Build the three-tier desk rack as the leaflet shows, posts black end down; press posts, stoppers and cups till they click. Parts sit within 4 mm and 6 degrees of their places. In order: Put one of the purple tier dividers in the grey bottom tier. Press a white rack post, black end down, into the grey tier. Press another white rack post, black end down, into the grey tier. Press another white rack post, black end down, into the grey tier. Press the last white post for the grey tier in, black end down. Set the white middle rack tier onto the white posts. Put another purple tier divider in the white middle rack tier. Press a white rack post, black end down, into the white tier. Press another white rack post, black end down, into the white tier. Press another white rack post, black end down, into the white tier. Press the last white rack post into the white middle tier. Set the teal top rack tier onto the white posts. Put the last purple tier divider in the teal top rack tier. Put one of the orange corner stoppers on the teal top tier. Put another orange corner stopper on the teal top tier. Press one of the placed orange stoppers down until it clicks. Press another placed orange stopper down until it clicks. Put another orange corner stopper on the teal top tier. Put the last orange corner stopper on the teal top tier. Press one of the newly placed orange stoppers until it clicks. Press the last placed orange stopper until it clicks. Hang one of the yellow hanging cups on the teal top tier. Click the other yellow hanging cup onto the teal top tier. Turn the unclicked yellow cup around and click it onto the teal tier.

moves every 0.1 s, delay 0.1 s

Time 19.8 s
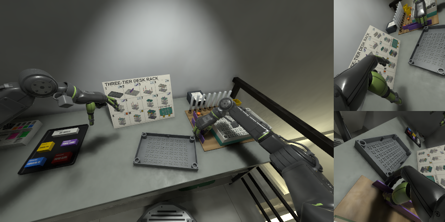C543 R551637348500600499402500478015t515532624i524561626m506562625r490540566l478539560e603591289 L433587338501600500437500422096t515512623i523394624m506394625r490460566l479461560e373559262 E500543

Rt500504500i500494500m500495500
Rt500504500i500494500m500495500
Rt500504500i500494500m500495500
Rt500504500i500494500m500495500
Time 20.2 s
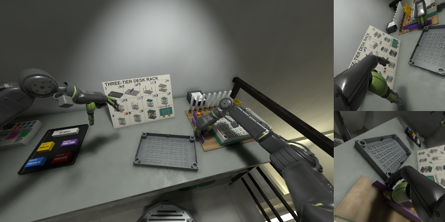C543 R551637348500600499402500478004t515537624i524554626m506556625r490540566l478539560e603591289 L433587338501600500437500422096t515512623i523394624m506394625r490460566l479461560e373559262 E500543

Rt500504500m500495500
Rt500503499i499497499m500499499
Rt501508497i498496498m500498498r500500498l501500498
Rt501510496i499496498r500500497
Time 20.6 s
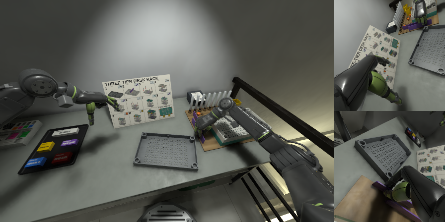C543 R551637348500600499402500478000t515537625i523550626m506553625r490540566l479539559e603591289 L433587338501600500437500422096t515512623i523394624m506394625r490460566l479461560e373559262 E500543

R499497499t502512496m500495498r500500497l501500497
R499494499t502511497r500500497
R500487499m499495498r500500497l501500497
R500478499r500500497
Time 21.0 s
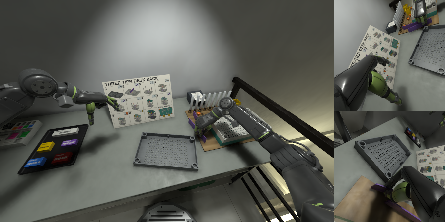C543 R551635348500600499402500478000t514537625i524549625m507553625r490540562l479539556e603590289 L433587338501600500437500422096t515512623i523394624m506394625r490460566l479461560e373559262 E500543

R497469499
R492463497r500500497l500500498
R483463496500502500500 L499500499
R472467494500503500500 L500501499
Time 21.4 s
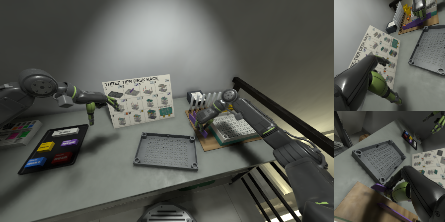C543 R547620347500600500402500479000t514537625i524549625m506553625r491540559l479539553e604586291 L433587338501600500437500422096t515512623i523394624m506394625r490460566l479461560e373559262 E500543

R462471492500504500500t503511497r499501498l500501498 L500502499
R457474490500505500500 L500502499
R453476489500505500500 L500502499
R451478490500505500500r500502499l500501499e480494516 L500503499
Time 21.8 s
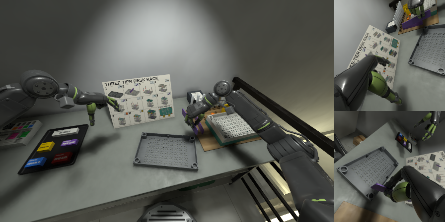C543 R529609343500600499401500486000t515537625i524549625m506553625r490540557l479540552e598584297 L433588338501600500437500422096t515512623i523394624m506394625r490460566l479461560e373560262 E500543

R450481491500505500500 L500504499
R450484491500506500500 L500504499
R452487490500506501500 L500505499
R455488490500505501500 L500504499
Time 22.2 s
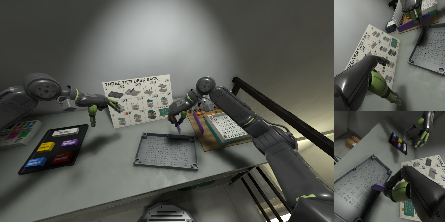C543 R508602339501600499400501494000t515537625i524549625m506553625r490542556l478541551e587582303 L433591338501600499437500422096t515512623i523394624m506394625r490460566l479461560e373560261 E500543

R463489490500504501500 L500503499
R475492493501503500500 L500502498
R486496496 L501501498
hold
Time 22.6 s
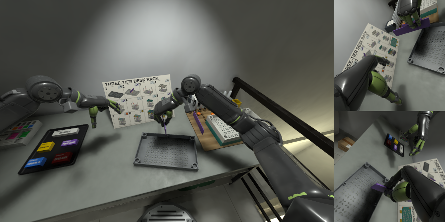C543 R495599337501600500400501499000t515537625i524549625m506553625r490542556l478541551e579581307 L433592338501600500437500422096t515512623i523394624m506394625r490460566l479461560e373561261 E500543

R500499499500500501500
hold
hold
hold
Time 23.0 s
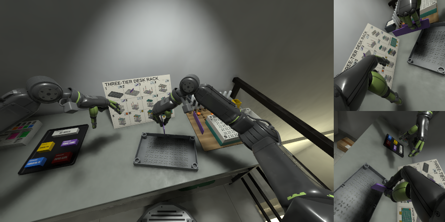C543 R495599337500600499400500499000t515537625i524549625m506553625r490542556l478541551e579581307 L433592338501600500437500422096t515512623i523394624m506394625r490460566l479461560e373561261 E500543

hold
R501499499
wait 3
Rt503512496r500501499l500501500 B496501498
B484504491
R501499497 B469508482
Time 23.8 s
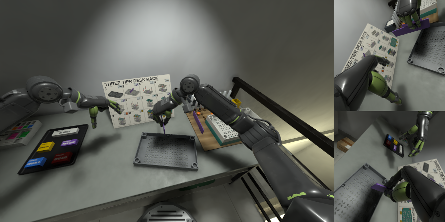C544 R495600336500600499400500499000t515537625i524549625m506553625r490543556l478542551e579581304 L433592337501600499437500422096t515512623i523394624m506394625r490460566l479461560e372560258 E500543

B459511476
B457512475
R498498498 B463510479
B477506487
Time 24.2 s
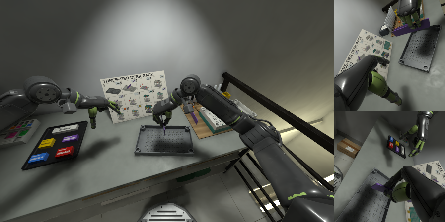C543 R496599337500600500400500499000t515537625i524549625m506553625r490543556l478542551e580582310 L434591338501600501437501422096t515512623i523394624m506394625r490460566l479461560e373561264 E500543

hold
R504503508499500500500
hold
hold
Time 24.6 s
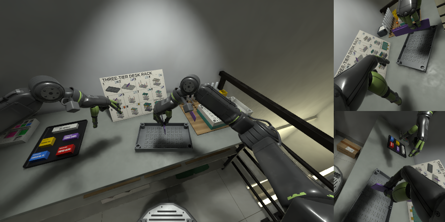C544 R496600337500600499400500499000t515537625i524550625m506553625r490543556l478542551e580581306 L434593338501600499437500422096t515512623i523394624m506394625r490460566l479461560e373561261 E500543

hold
hold
hold
R501500501
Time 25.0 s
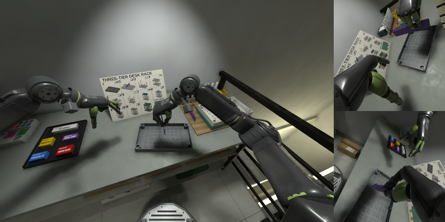C543 R496599337500600500400500499000t515537625i524550625m506553625r490543556l478542551e580581308 L434592338501600500437500422096t515512623i523394624m506394625r490460566l479461560e373561262 E500543

hold
hold
R501503498500501502500
R502509498500502504500
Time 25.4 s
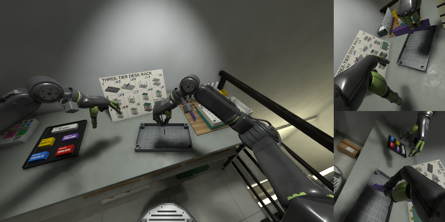C543 R496600337499600499400499499000t515537625i524550625m506553625r490543556l478542551e580582307 L434592338501600500437500422096t515512623i523394624m506394625r490460566l479461560e373561262 E500543

R504519499499504507500
R505527500499506509500
R505533500499507511500
R505535500498508512500
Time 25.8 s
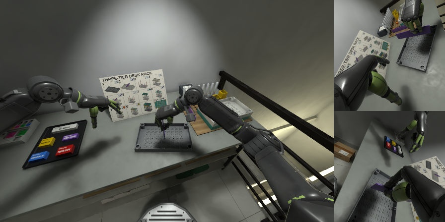C543 R496611337486599498401487507000t515537625i524550625m506553625r490543556l478542551e586592300 L434592338501600500437500422096t515512623i523394624m506394625r490460566l479461560e373561262 E500543

R505533500498507512500
R503529499499506511500
R503522499500505508500
R502514499500504505500
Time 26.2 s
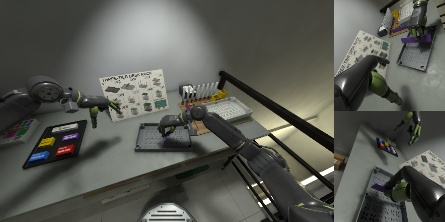C543 R497624337471596497406472517000t515537625i524550625m506553625r490543556l478542551e590603290 L433592338501600500437500422096t515512623i523394624m506394625r490460566l479461560e373561262 E500543

R502506500
hold
R501499499
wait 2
R502503498500499500500
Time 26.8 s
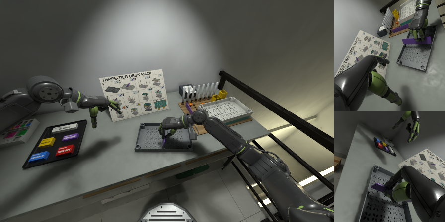C543 R497626338469595498406470519000t515537625i524550625m506553625r490543556l478542551e590604288 L433592338501600500437500422096t515512623i523394624m506394625r490460566l479461560e373561262 E500543

R502506497
R502507498
R502506499
R502504501
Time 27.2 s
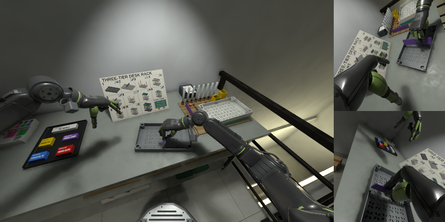C543 R498629337469595498406470518000t515537625i524550625m506553625r490543556l478542551e590605287 L434592338501600500437500422096t515512623i523394624m506394625r490460566l479461560e373561262 E500543

R501502504
R500500505
R500499504
R501502500503500500500
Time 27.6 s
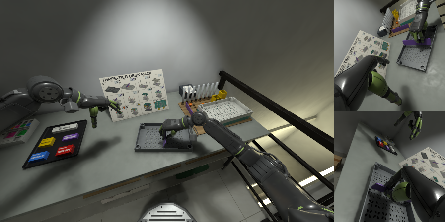C543 R498630339469595498406470518000t515537625i524550625m506553625r490543556l478542551e589605288 L433592338501600500437500422096t515512623i523394624m506394625r490460566l479461560e373561262 E500543

R501505497506500500500
R501505495
R501503495
R502501496
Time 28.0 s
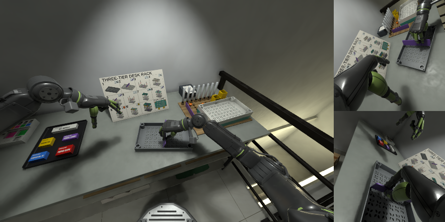C543 R498632338469595502406469516000t515537625i524550625m506553625r490543556l478542551e590606286 L434592338501600500437500422096t515512623i523394624m506394625r490460566l479461560e373561262 E500543

R504500497
R505500498
R504500499501500499500
R499500499501500492500
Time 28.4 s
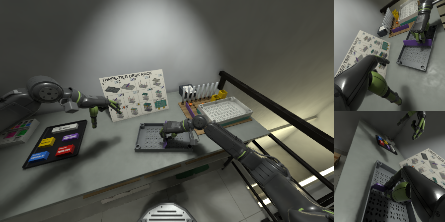C543 R499633338470595503406470516000t515537625i524550625m506553625r490543556l478542551e592606285 L433592338501600500437500422096t515512623i523394624m506394625r490460566l479461560e373561262 E500543

R493500499500500485500
R489499500500500482500
R489501500500500482500
R494503499500500489500
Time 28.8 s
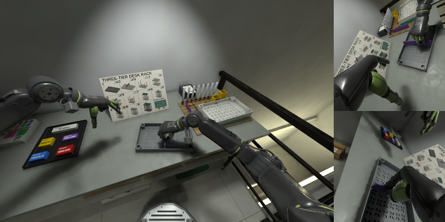C543 R496634338491600503402491516000t515537625i524550625m506553625r490543556l478542551e584601294 L433592338501600500437500422096t515512623i523394624m506394625r490460566l479461560e373561262 E500543

R500504499500500496500
R503506499
R502508499
R501509499
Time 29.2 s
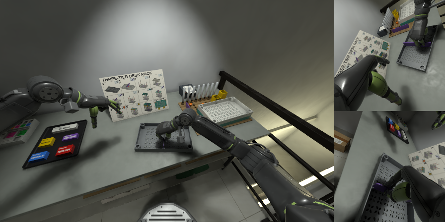C543 R496636338498600503401498516000t515537625i524550626m506553625r490543556l478542551e583602294 L434592338501600500437500422096t515512623i523394624m506394625r490460566l479461560e373561262 E500543

R500507499
R501503499
hold
hold
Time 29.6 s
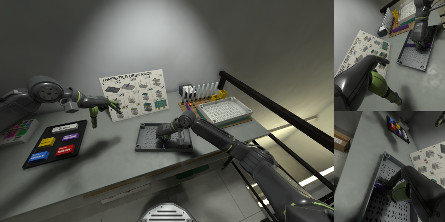C543 R496639338498600503401497516000t515537625i524550626m506553625r490543556l478542551e583602294 L434592338501600500437500422096t515512623i523394624m506394625r490460566l479461560e373561262 E500543

hold
Rt501506498i500499500m500498499
R501501499t499500500i500501500m500499500
Rt500498500i500503501m500502500
Rt500496500i501507502m500504500
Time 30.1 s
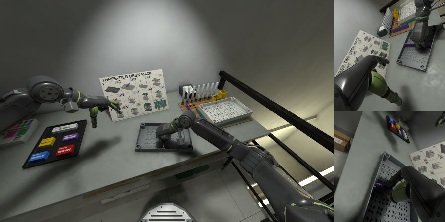C543 R496639338498600503401497516001t514535625i524550626m506554625r490543556l478542551e583602294 L434592338501600500437500422096t515512623i523394624m506394625r490460566l479461560e373561262 E500543

Rt501491499i501514500m500511499r500499502l500499501
Rt501489500i500515500m500512500r500497503l501498505
Rt500494500i499508498m500508500r500498506l500499503
Rt500499500i499505499r500499504l501499506
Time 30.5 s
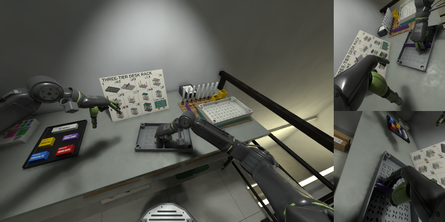C543 R496639337498600503401498516024t515526624i524565626m506566625r490540559l478540554e583602293 L434592338501600500437500422096t515512623i523394624m506394625r490460566l479461560e373561262 E500543

Rl500499504
Rr500500502
R501496499r500500502l500500502
R501491499r500500502
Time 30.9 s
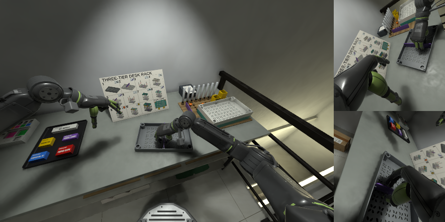C543 R496639337498600503401498516024t515527624i523566625m506566625r490540563l478539558e583602294 L434592338501600500437500422096t515512623i523394624m506394625r490460566l479461560e373561262 E500543

R502483500r500500502l501500501 L502499500
R503475501500502500500r500500502 L503499501
R506469504500505500500r500500502 L508499505500498500500
R511466510500510500500 L515499510500497500500
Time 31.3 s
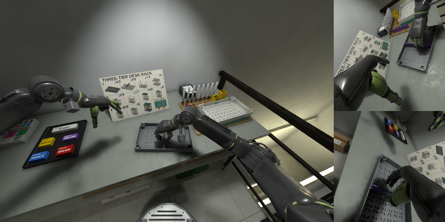C543 R497629339498600503402498519024t515527624i523566625m506566625r490540565l479540559e585599296 L435592340501600500438500422096t515512623i523394624m506394625r490460566l479461560e374561264 E500543

R515466515499514500500 L520499515500496500500
R519466519499516500500 L524498518500495500500
R520466520499518500500 L526498519501494501500
R521466520499519500500 L526498520501494501500
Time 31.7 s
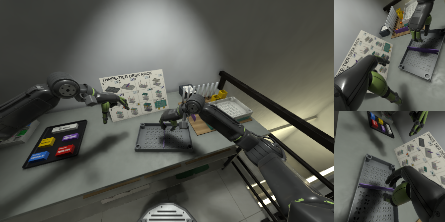C543 R504614347499600502409498542024t515527624i523566625m506566625r490540566l479540559e587592299 L444592347501600499444500417096t515512623i523394624m506394625r490460566l479461560e380563275 E500543

R521467521500518500500 L526498520500495500500
R521470521500518500500 L526499519500495500500
R521474521499518500500 L527499519501494500500
R522479520499518500500 L528498519501494500500
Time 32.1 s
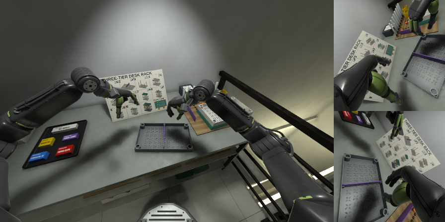C543 R513602356499600501424499566024t515527624i523566625m506566625r490540566l479540559e589586301 L455592356501600499451500413096t515512623i523394624m506394625r490460566l479461560e388565287 E500543

R522483519499519500500 L527499519500495500500
R522486519499519499500e503487504 L527499519501495500500
R521486519500518499500 L526498519501494501500
R520486518500517500500 L524498518501495501500
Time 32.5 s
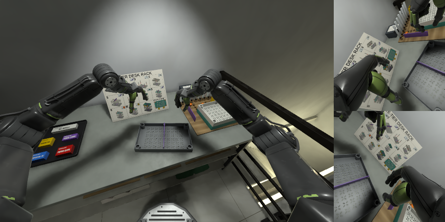C543 R522595365500600500446500584024t515527624i523566625m506566625r490540566l479539559e590580303 L467592365501600499458500409096t515512623i523394624m506394625r490460566l479461560e399565297 E500543

R516488514500514500500 L520499515501496500500
R511491509500510499500 L514498511500497500500
R505494505500505499500 L507498506500498500500e509497506
R502497501500502500500 Le503498502
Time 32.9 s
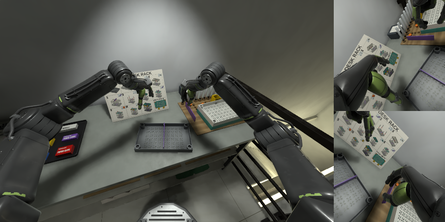C543 R527592370500600499460501592024t515527624i523566625m506566625r490540566l479539559e590578304 L473592371500600499463499407096t515512623i523394624m506394625r490460566l479461560e406564302 E500543

L500499499
hold
hold
B501498501
B503492503
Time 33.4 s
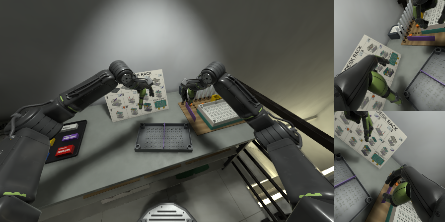C543 R527592371500600499460500592024t515527624i523566625m506566625r490540566l479540559e590578304 L473592371500600500463500407096t515512623i523394624m506394625r490460566l479461560e407564302 E500543

B506483507
B509474511
B512466515
B515458518
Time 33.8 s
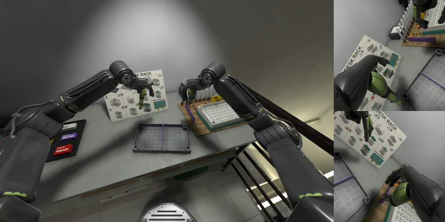C543 R528592371500600499460500592024t515527624i523566625m506566625r490540566l479539559e593578306 L474592371501600500463500407096t515512623i523394624m506394625r490460566l479461560e410564303 E500543

B518452521
B520447523
B521442525
B522438526
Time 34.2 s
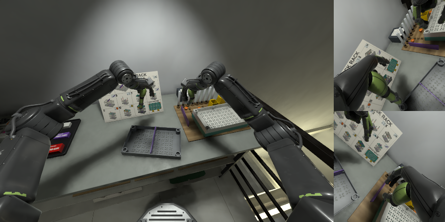C543 R528592371500600499460500592024t515527624i523566625m506566625r490540566l479539559e593578306 L473592371500600500463500407096t515512623i523394624m506394625r490460566l479461560e409564302 E500543

B524436527
B524435528
B524436528
B523438527
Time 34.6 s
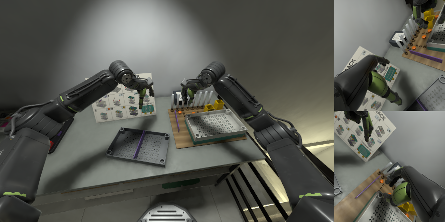C543 R527592371500600499460500592024t515527624i523566625m506566625r490540566l479540559e592578306 L473592371500600500463500407096t515512623i523394624m506394625r490460566l479461560e409564302 E500543

B522440525
B521444524
B519449522
B516456519
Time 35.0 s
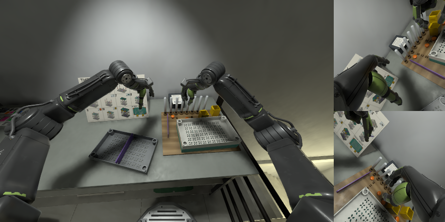C543 R527592370499600499460500592024t515527624i523566625m506566625r490540566l479540559e591578306 L473592371500600500463500407096t515512623i523394624m506394625r490460566l479461560e408564302 E500543

B514463516
B511470513
B507478509
B504487505
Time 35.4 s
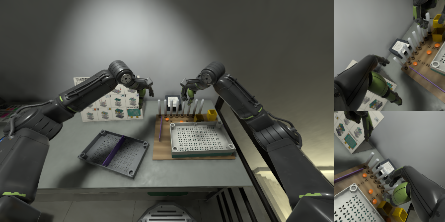C544 R527592370499600499460500592024t515527624i523566625m506566625r490540566l479539559e590578304 L472592371500600499463500407096t515512623i523394624m506394625r490460566l479461560e406564301 E500543

hold
hold
R497500506t500497500i500503500m500503500 L502501505501500499500t500498501i500503501m500502500 B500500500
R499502515t500495500i500506500m500506500 L509503514503500499500t500488501i500515501m500512500
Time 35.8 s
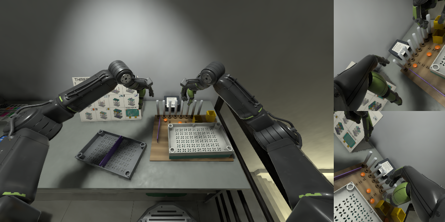C543 R527592371500600499460500592024t515527624i523566625m506566625r490540566l479539559e589578304 L473592371501600500463500407096t515512623i523395624m506394625r490460566l479461560e407564302 E500543

R499506529t500495500 L519506527505500498500t500489501
R496508538 L524508535507501497500t500487501i501511500m500512500
R495512537501501500500 L523512534508501497500t500488500i501510500m500512500
R497515529 L518514528507500497500t500488500i500511500m500512500
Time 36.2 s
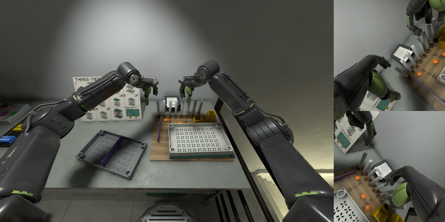C543 R525595384499600499460501592035t515522624i523572625m506572625r490540566l479539559e580575308 L481595384504600507462508408074t515498625i524410626m506408625r490460566l479461560e417567307 E500543

R498513517 L511513517505500498500t500489500i500511500m500512500
R499509507 L505511507t500489500i500511500m500512500
R499505501 L501506501t500490500i500505500m500510500
Lt500497500i500505500m500505500
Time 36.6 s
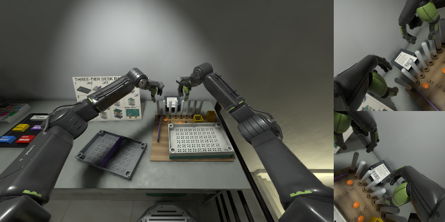C543 R525601391499600499461500592035t515522624i523572625m506572625r490540566l479539559e577576309 L485601391506599512462514408045t515484625i524425626m506424625r490460566l479461560e421569308 E500543

Lt500497500m500503500
hold
R500500499 L500500499t500497500
R501503499 L500503498
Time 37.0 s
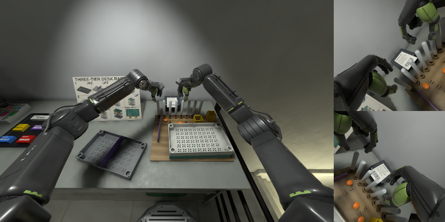C543 R525601391500600500461500592035t515522624i523572625m506572625r490540566l479539559e577576309 L485601391506599513462514408037t515480625i524428626m506428625r490460566l479461560e421570308 E500543

R501507499500500499500 L501507497
R500514499 L501514497
R500521499 L501520498
R501522498 L500521498
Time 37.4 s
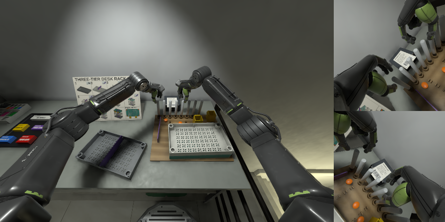C543 R525606391500600500461500592035t515522624i523572625m506572625r490540566l479539559e577579308 L485606391506599513462514408035t515479625i524428626m506428625r490460566l479461560e421573307 E500543

R502518498 L500519498e501506499
R501512498 L500514499
R500507499 L500508499
R499503499 L500503499
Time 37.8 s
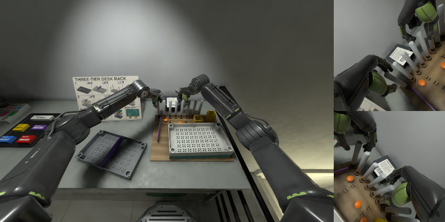C543 R525614391500600500461500592035t515522624i523572625m506572625r490540566l479539559e577582307 L486614390506599513462514408035t515478625i524428626m506428625r490460566l479461560e421575306 E500543

L500500499
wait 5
R500498499
hold
hold
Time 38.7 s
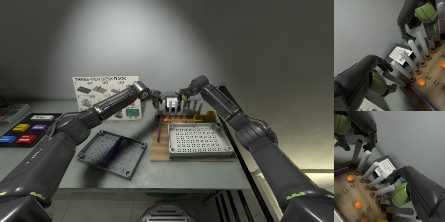C543 R525614391500600500461500592035t515522624i523572625m506572625r490540566l479539559e577582307 L486615391506599513462514408035t515478625i524428626m506428625r490460566l479461560e421575306 E500543

hold
Rt500512500i500488500m500489500 Lt500488500i500513500m500512500
hold
Rt500512500i500487500m500488500 Lt500488500m500512500
Rt500504499i500498499m500498499 Lt500495499i500505499
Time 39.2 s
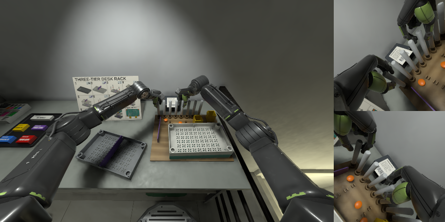C543 R525614391500600500461500592013t515533624i523561626m506561625r490540566l479539559e577582307 L486615391506599513462514408013t515467625i524440626m506440626r490460566l479461560e421575306 E500543

Rt501514495i499494497m500494497r500500498l500500498 Lt500496499i499504499m500502499
Rt503524490i498490496m499489495r500500497 Lt501487495i499508497m500506496r500500497l500500498
R500497498t503527488i498486495m499486494l501500497 L500497499t502479492i498510496m500509495
R500493498t503526488m499486493r500500497 L500493499t501485495i499507498m500506497r500500497l501500497
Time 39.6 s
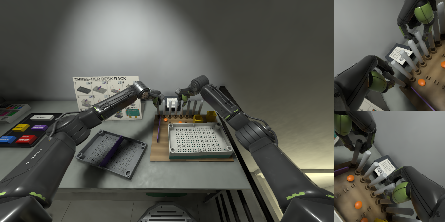C543 R525614391500600500461500592007t516537623i523558624m506560625r490540563l479540557e577582307 L486615391506599513462514408008t515465624i524443625m506441625r490460564l479461558e421575306 E500543

R500485498t503526488i498486495m500486493r500500497l501500498 L500485498t501489497i499505499m500505498r500500497
R500474498t502519493i498491497m500489495l500500498 L500476498r500500497l501499497
R500465498t501516494i498493497m500490496r500500497l500500498 L499466497i498505498r500500497
R500459498t501515495i498494498m500491497l500500498 L499459495t501490497m500505498r500500497l500500498
